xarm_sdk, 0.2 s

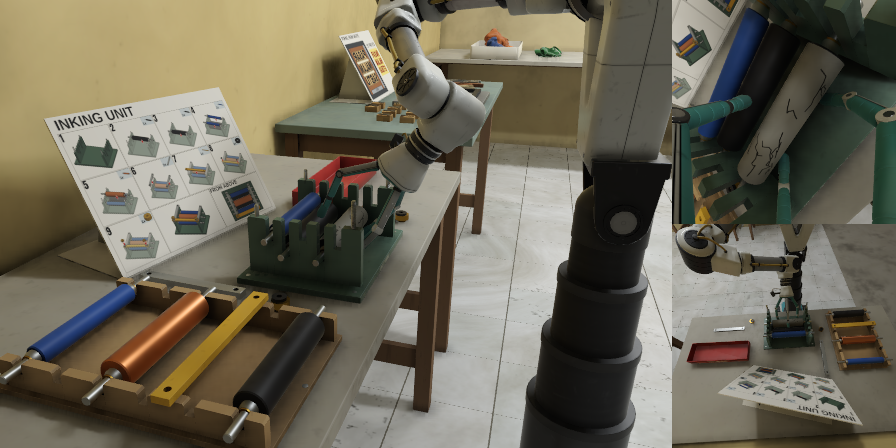R 421 -108 56, 63 -4 -78, -78 6 -63, 95, tips 0 -51 200, 48 28 200, -47 27 200. Camera 179 836 457, 24 -90 -37, -97 -26 0
arm.set_servo_cartesian([420.6, -107.9, 56.0, -141.0, 0.2, -93.9])
arm.set_gripper_position(461)
arm.move_thumb(0.0, -51.3, 200.1)
arm.move_index(48.2, 27.7, 200.2)
arm.move_middle(-47.5, 27.3, 199.9)

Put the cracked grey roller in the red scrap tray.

arm.set_servo_cartesian([420.5, -107.9, 56.1, -141.0, 0.2, -93.9])
arm.set_gripper_position(351)
arm.move_thumb(0.0, -30.6, 199.5)
arm.move_index(40.4, 23.2, 199.5)
arm.move_middle(-39.8, 22.8, 199.2)
